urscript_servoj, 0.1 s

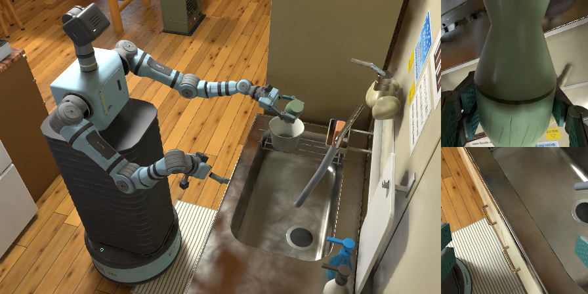R joints 50 11 85 50 -107 -42, 542 -140 990, 33 61 -73, 88 -47 0, 120. L joints 57 8 46 46 -29 119, 759 225 1028, 96 -23 -15, 27 90 34, 65. Torso joints 302. Camera 880 -1049 2054, -23 68 -70, 95 31 -2
servoj([0.8744, 0.1991, 1.4820, 0.8777, -1.8697, -0.7244]) # right
rq_move(0) # right
servoj([0.9971, 0.1354, 0.7993, 0.7988, -0.5012, 2.0844]) # left
rq_move(116) # left
set_torso([0.302])

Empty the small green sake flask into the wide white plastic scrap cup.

servoj([0.8741, 0.1994, 1.4835, 0.8782, -1.8705, -0.7236]) # right
servoj([1.0262, 0.1563, 0.7495, 0.8348, -0.4933, 2.1887]) # left
rq_move(137) # left
